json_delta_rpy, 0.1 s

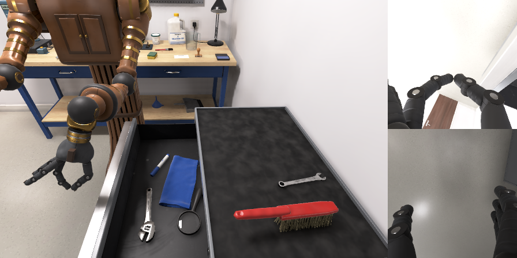R 700 -237 245, 0 0 -100, 0 100 0, 126, tips 0 -75 145, 23 74 147, 0 74 147, -23 74 147. L 756 91 194, 42 -28 -86, -2 95 -32, 0, tips 0 12 144, 23 -101 131, 0 -6 144, -23 -98 133. Camera 1131 427 708, -77 6 -63, 6 100 2

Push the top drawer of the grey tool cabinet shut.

{"right": {"position": {"x": -0.8, "y": 1.1, "z": 0.2}}, "left": {"position": {"x": 1.3, "y": -3.4, "z": -0.3}, "rotation": {"roll": 0.4, "pitch": -0.5, "yaw": -0.9}, "thumb": {"thumb_x": 0.0, "thumb_y": -2.4, "thumb_z": -1.7}, "index": {"index_x": 0.0, "index_y": 2.9, "index_z": 2.1}, "middle": {"middle_x": 0.0, "middle_y": 5.6, "middle_z": -2.5}, "ring": {"ring_x": 0.0, "ring_y": 1.8, "ring_z": 1.7}}}
